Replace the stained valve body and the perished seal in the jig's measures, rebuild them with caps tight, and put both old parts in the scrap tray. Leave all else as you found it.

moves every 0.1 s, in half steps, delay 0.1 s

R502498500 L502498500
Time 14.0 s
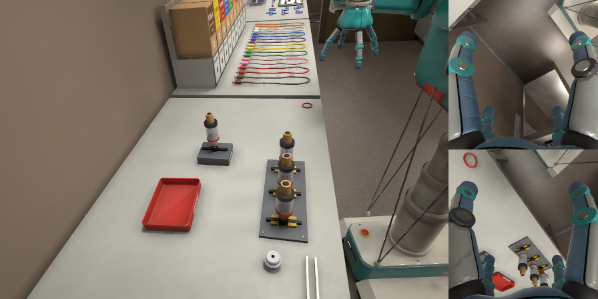C538 R582575442500600500498500400126t500427623i572500623m500572623r428500623e598550506 L593569322500600500501500600126t500573623i573500623m500427623r427500623e647547287

B501500504
B502500513
B503500528
L504496499 B505501542
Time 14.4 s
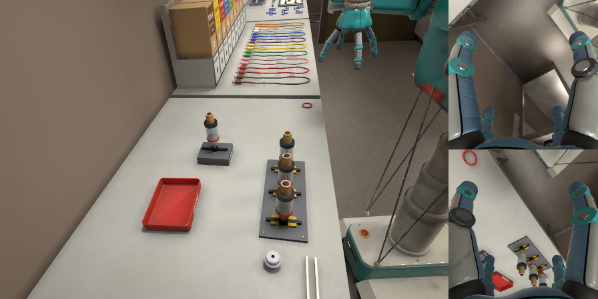C538 R580575439500600500502500400126t500427623i572500623m500572623r428500623e595551503 L596569319500600500498500600126t500573623i573500623m500427623r427500623e652547286

R503496496 L507496497 B508502552
B509504559
R498498498 B510505566
B511507568
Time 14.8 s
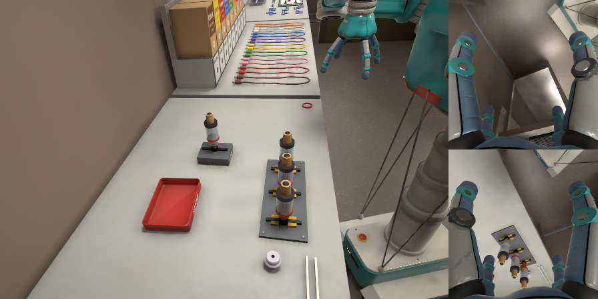C538 R576575420500600500521500402126t500427623i572500623m500572623r428500623e578550486 L615569305500600500479500598126t500573623i573500623m500427623r427500623e676547284

L502496498 B511510564
B511513560
B512515559
B512517551
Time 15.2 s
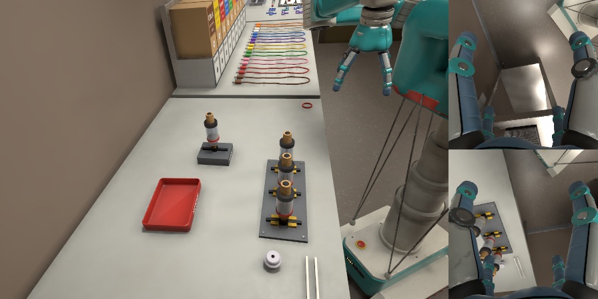C538 R577575397500600500543500410126t500427623i572500623m500572623r428500623e563550462 L640568294500600500457500590126t500573623i573500623m500427623r427500623e705547288

B511520537
L498498502 B509522527
B507523515
L500496502 B505524505
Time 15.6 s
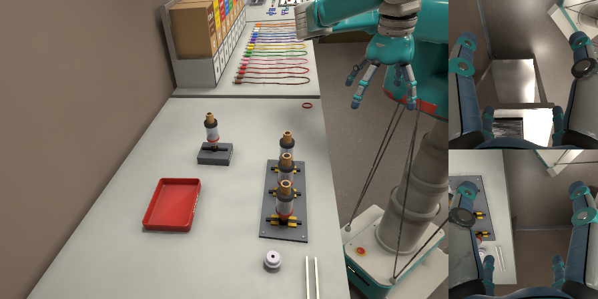C538 R577575384500600500554500416126t500427623i572500623m500572623r428500623e555550447 L653569290500600500446500584126t500573623i573500623m500427623r427500623e718547292

B504525499
B512525496
B526525496
B540524486
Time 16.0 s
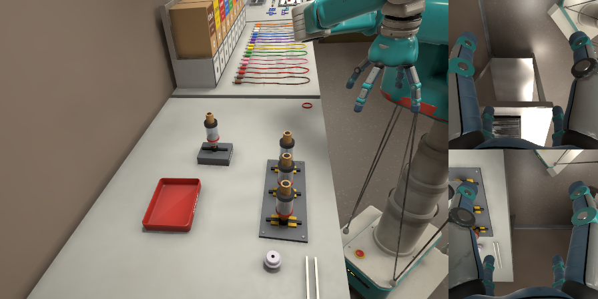C538 R575574379500600500557500418126t500427623i572500623m500572623r428500623e550550440 L654568287499600500443500582126t500573623i573500623m500427623r427500623e717547290

R489502494 B547522480
R492500501 B548521478
L503494505 B541521478
B528521477
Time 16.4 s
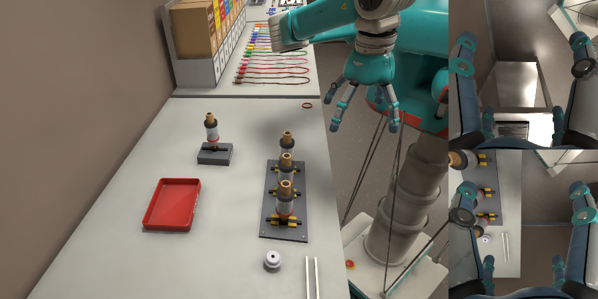C538 R558575366501600500557500418126t500427623i572500623m500572623r428500623e534550428 L637569275500600500443500582126t500573623i573500623m500427623r427500623e702547279

B513521475
B505521468
B503519470
B505518466
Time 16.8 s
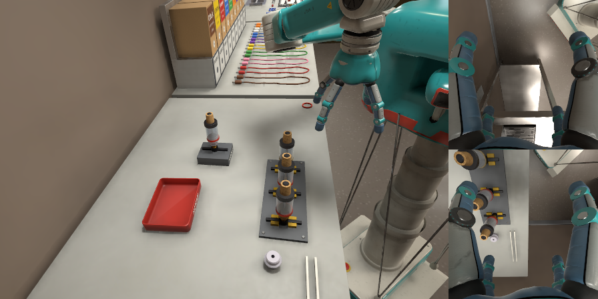C538 R554575370500600500553500415126t500427623i572500623m500572623r428500623e533550432 L628568274500600500447500585126t500573623i573500623m500427623r427500623e692547274

B507517453
L498498502 B508516438
R497498504 B509515427
L498498502 B510513421
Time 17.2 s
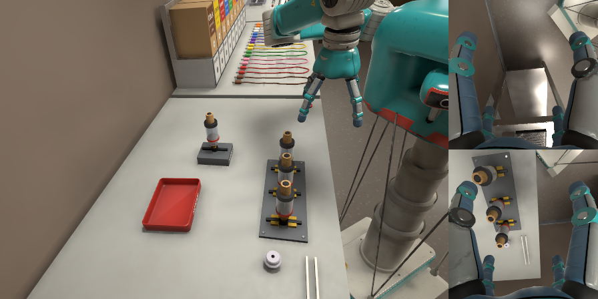C538 R546575380500600500541500409126t500427623i572500623m500572623r428500623e534551445 L607568275500600500459500591126t500573623i573500623m500427623r427500623e671548267

B512511415
R500496502 B513509411
L498496502 B513506407
B514504408
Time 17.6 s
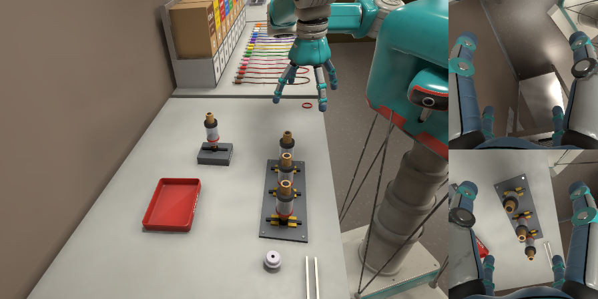C538 R539575400500600500519500402126t500427623i572500623m500572623r428500623e541551466 L574569284500600500480500598126t500573623i573500623m500427623r427500623e635548261

B515501415
B514499420
B513496426
B512494437
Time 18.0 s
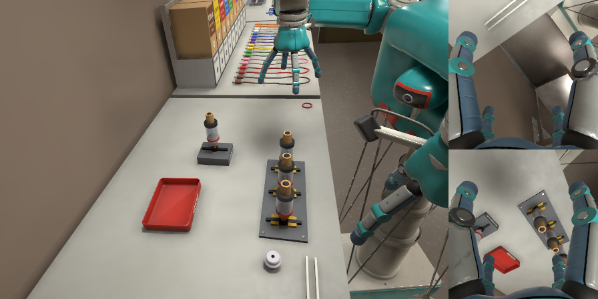C538 R535575421500600500496500400126t500427623i572500623m500572623r428500623e552551485 L543569300500600500503500600126t500573623i573500623m500427623r427500623e596548264

L504496501 B510492451
L504498499 B508490465
R502496498 B507488477
L502496498 B504487489
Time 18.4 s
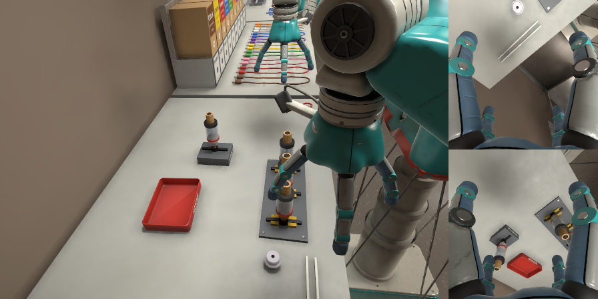C538 R534575433500600500483500401126t500427623i572500623m500572623r428500623e560551494 L526569313500600500517500599126t500573623i573500623m500427623r427500623e574548270

R501496496 L503496496
hold
hold
hold
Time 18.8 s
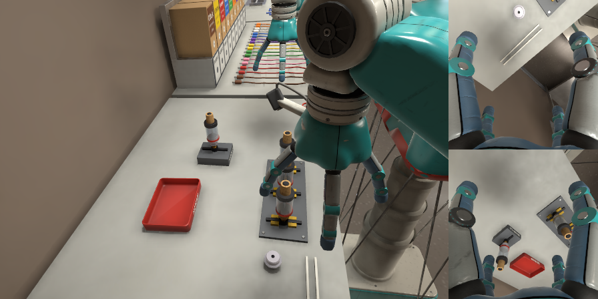C538 R534574433500600500483500401126t500427623i572500623m500572623r428500623e559550494 L526568312500600500517500599126t500573623i573500623m500427623r427500623e574547270

hold
hold
hold
hold
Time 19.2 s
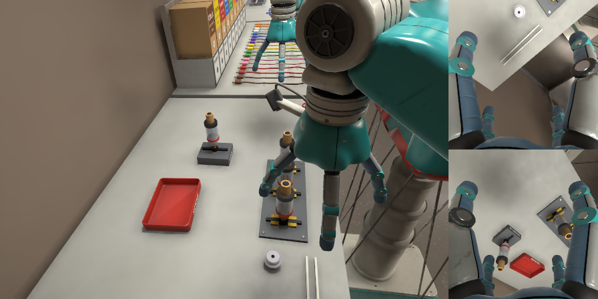C538 R533575433500600500483500401126t500427623i572500623m500572623r428500623e559550494 L526568312500600500517500599126t500573623i573500623m500427623r427500623e574548270

hold
hold
L502498502500504500500t500494500i494500500m500506500r506500500 B500500500
L501498506500508500500t500488500i488500500m500512500r512500500e500494502
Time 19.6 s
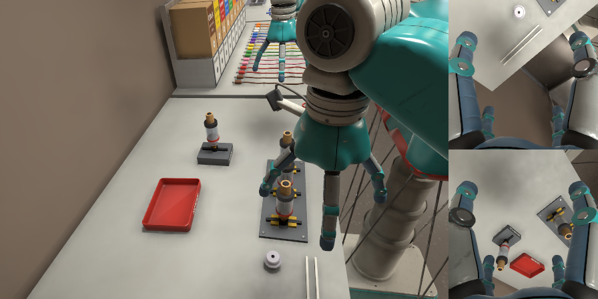C538 R533575433500600500483500401126t500427623i572500623m500572623r428500623e559550494 L526569312500600500518500598126t500571623i571500623m500429623r429500623e574548270

L500500510500512500500t500489500i489500500m500511500r511500500
L502500512500516500500t500491500i489500500m500511500r511500500e500494502
L501502516500522500500t500494500i489500500m500511500r511500500
L501502518500526500500t500495500i489500500m500511500r511500500e495490503
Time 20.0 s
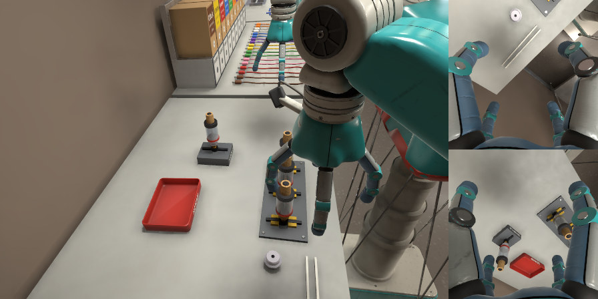C538 R533575433500600500483500401126t500427623i572500623m500572623r428500623e559551494 L525570315500600500530500596100t500558624i556500624m500444624r444500624e573547270

L498504524500530500500t500495500i489500500m500511500r511500500e495486505
L500506526500534500500t500494500i489500500m500511500r511500500
L500508526502536500500t500492500i490500500m500510500r510500500e491494507
L498508526502536500500t500492500i495500500m500505500r505500500
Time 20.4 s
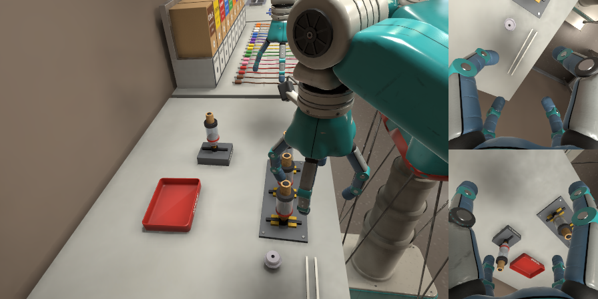C538 R533575433500600500483500401126t500427623i572500623m500572623r428500623e559550494 L525572321501600500552500585080t500550624i543500624m500457624r457500624e571545272

L500506526500536502500t500491500i497500500m500503500r503500500e489496508
L500506526500536500500t500499500
L499504528500536500500t500493499i484500497m500516497r516500497e484498512
L499504528500536500500t500497500i499500500m500501500r501500500
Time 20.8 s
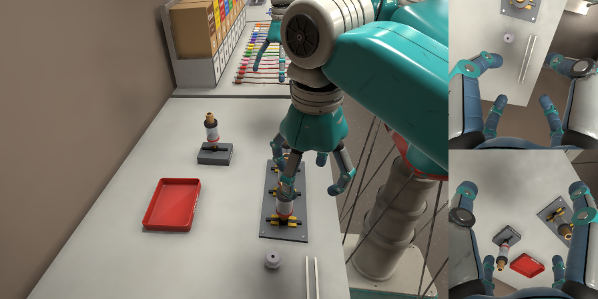C538 R533575433500600500483500401126t500427623i572500623m500572623r428500623e559550494 L524574326500600500573500568067t500543623i537500623m500463623r463500623e568544274

L502504527500536500500t500489498i488500497m500512497r512500497e486498512
L500506526502536500500t500499500i506500501m500494501r494500501
L497504528502536500500
L497504528500536500500i508500501m500492501r492500501e482498513
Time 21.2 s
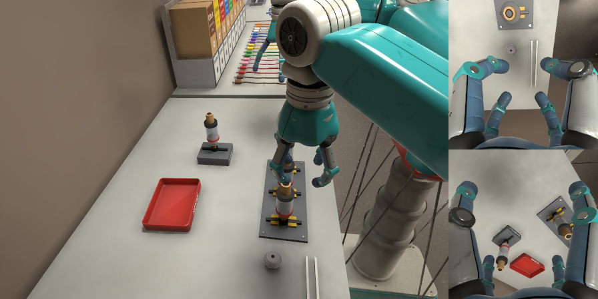C538 R533575433500600500483500401126t500427623i572500623m500572623r428500623e559551494 L524575332500600500589499546060t500538623i536500623m500464623r464500623e564545277

L499506528500534500500
L499506528500534500500e484496514
L499508528500536500500
L500506526500536502500
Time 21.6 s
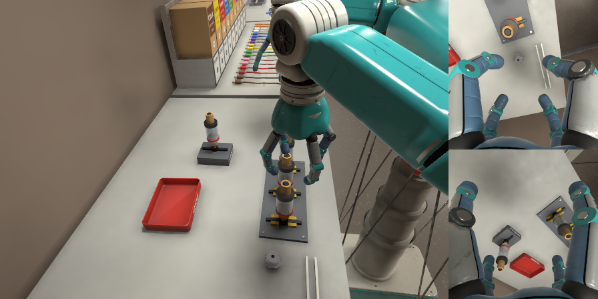C538 R533575433500600500483500401126t500427623i572500623m500572623r428500623e559550494 L523577339501600500598499521065t500539623i540500623m500460623r460500623e560544280

L500508526500536500500
L498510524500536500500
L498512522502536500500
L498512522502536500500
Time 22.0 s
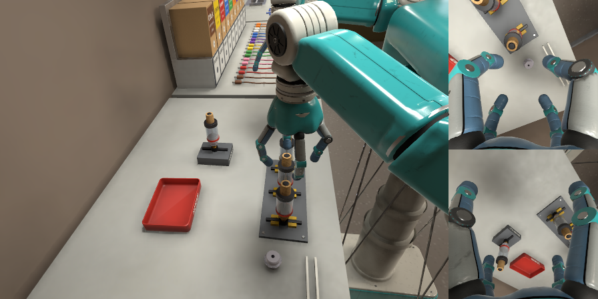C538 R533575433500600500483500401126t500427623i572500623m500572623r428500623e559550494 L523580344500600500600500494065t500539623i540500623m500460623r460500623e557547283

L500514522500536500500
L502518523500536500500
L503522519500536500500
L502522514500536500500
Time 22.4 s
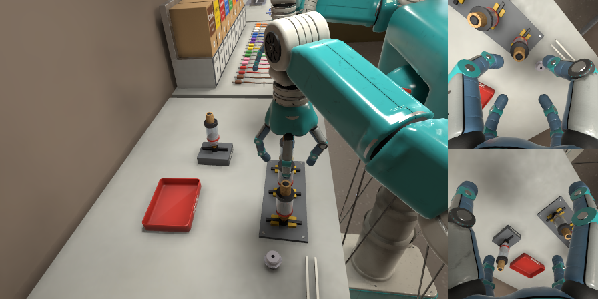C538 R533575433500600500483500401126t500427623i572500623m500572623r428500623e559550494 L522585349501600500594499467065t500539623i540500623m500460623r460500623e553550286

L500524510500534502500
L501524508500534502500
L501526506500536500500
L500526502500536500500
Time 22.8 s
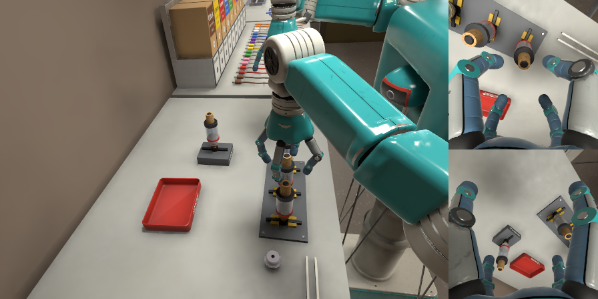C538 R533575433500600500483500401126t500427623i572500623m500572623r428500623e559550494 L522591351500600500583500444065t500539623i540500623m500460623r460500623e552554287

L502524500500532500500
L502520500500528500500
L504514501500524500500
L504510499500518500500
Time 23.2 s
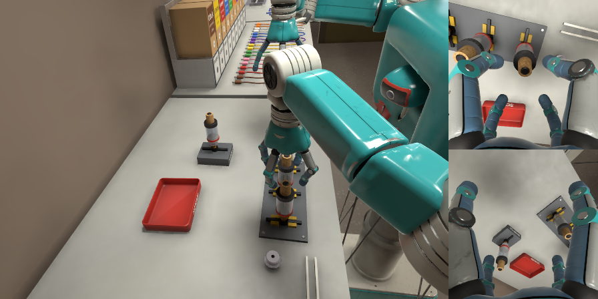C538 R533575433500600500483500401126t500427623i572500623m500572623r428500623e559550494 L522596351500600500568500427065t500539623i540500623m500460623r460500623e552557286

L502506498500514500500
L500504498500510500500
hold
hold
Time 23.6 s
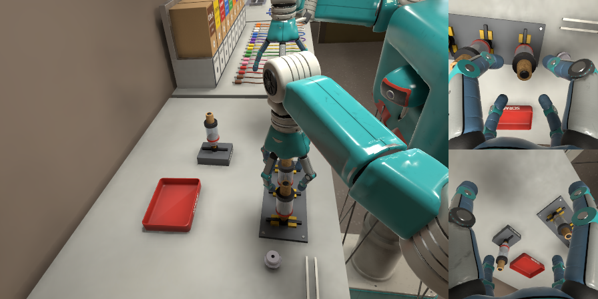C538 R533575433500600500483500401126t500427623i572500623m500572623r428500623e559550494 L522598350501600500563499422065t500539623i540500623m500460623r460500623e552558286

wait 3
L504492499
hold
hold
L502496500
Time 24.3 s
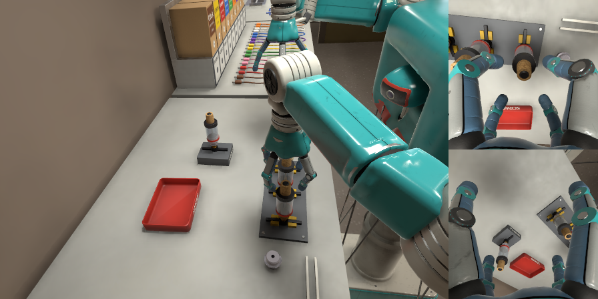C538 R533575433500600500483500401126t500427623i572500623m500572623r428500623e559550494 L522597350501600500563499422065t500539623i540500623m500460623r460500623e552557286

hold
Lt500497500i498500500m500502500r502500500
L502502498i495500499m500505499r505500499
L502512498t500486497i479500495m500521495r521500495e505498493
L502522498t500497500i497500500m500503500r503500500
L502530498
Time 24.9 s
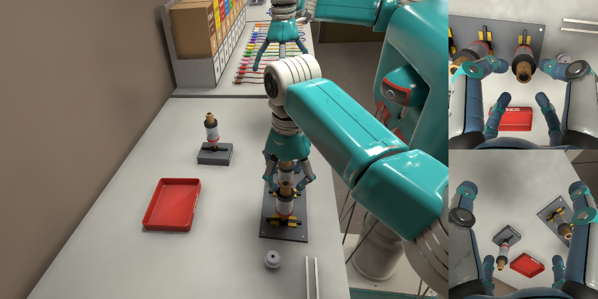C538 R533575433500600500483500401126t500427623i572500623m500572623r428500623e559550494 L522600350500600500563500422044t500530622i528500621m500472621r472500621e553557285

L502534498
L502532498
L504526501t500501500
L504518501
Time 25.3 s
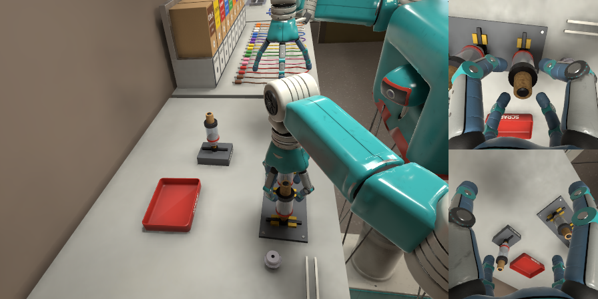C538 R533575433500600500483500401126t500427623i572500623m500572623r428500623e559550494 L523608350501600500563499422055t500534623i534500623m500466623r466500623e553561285

L502510500
hold
hold
hold
Lt500493500i494500500m500506500r506500500
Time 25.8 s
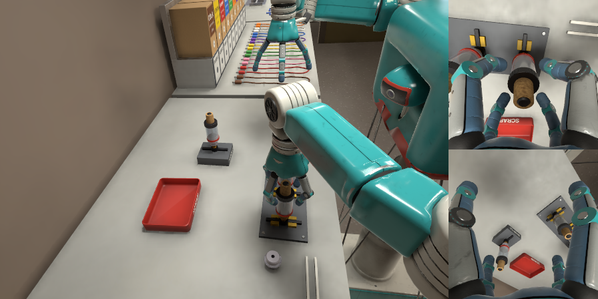C538 R533575433500600500483500401126t500427623i572500623m500572623r428500623e559550494 L523610350501600500563499422056t500535623i535500623m500465623r465500623e553562285

Lt500488500i489500500m500511500r511500500
Lt500488500i489500500m500511500r511500500
Lt500495500i491500500m500509500r509500500
Lt500492497i489500496m500511496r511500496
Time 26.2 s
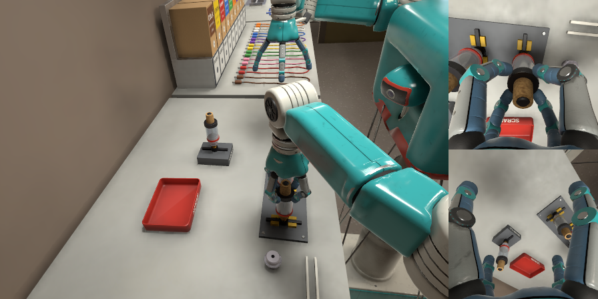C538 R533575433500600500483500401126t500427623i572500623m500572623r428500623e559550494 L523610350501600500563499422036t500524624i525500623m500474623r475500623e553562285

Lt500479489i473500484m500529484r528500484
Lt500469479i460500469m500541468r541500468
Lt500472481i463500473m500539471r538500472
Lt500476485i468500479m500534478r533500478
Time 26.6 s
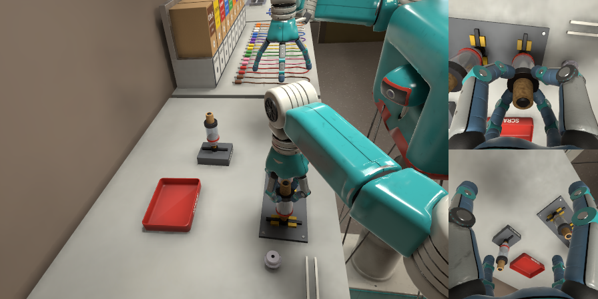C538 R533575433500600500483500401126t500427623i572500623m500572623r428500623e559550494 L523610350501600500563499422031t500521622i522500622m500477622r477500622e553562285

Lt500474483i465500475m500537473r537500474
Lt500471480i462500470m500540468r540500469
Lt500470479i460500468m500542466r541500467
hold
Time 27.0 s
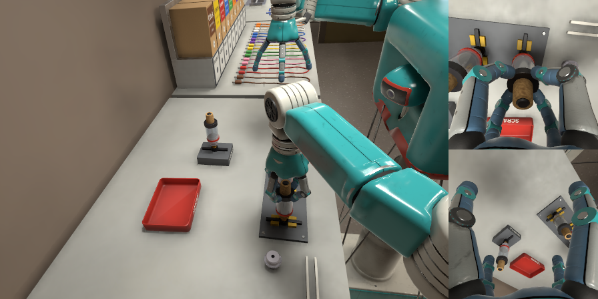C538 R533575433500600500483500401126t500427623i572500623m500572623r428500623e559550494 L523610350501600500563499422031t500521622i522500621m500477622r477500622e553562285

L502494500500498500500
L502494500500488500500
L500496498502476500500
L500496498500464500500t500473483i464500475m500538473r537500473
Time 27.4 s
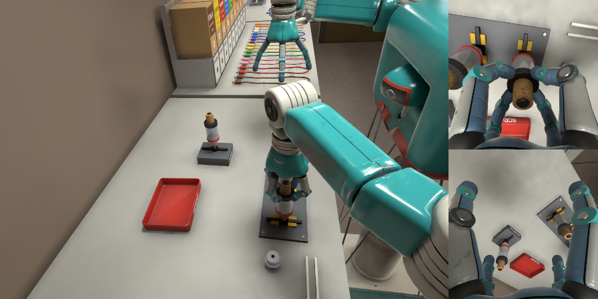C538 R533575433500600500483500401126t500427623i572500623m500572623r428500623e559550494 L523610350501600500570500428031t500521622i522500621m500477622r477500622e553562285

L502496498500452502500t500477486i469500480m500534478r533500479
L502496498500440502500t500474483i465500475m500537473r536500474
L502496498500430500500t500471481i462500471m500540469r540500470
L502496500500428500500t500470479i460500468m500542466r541500467
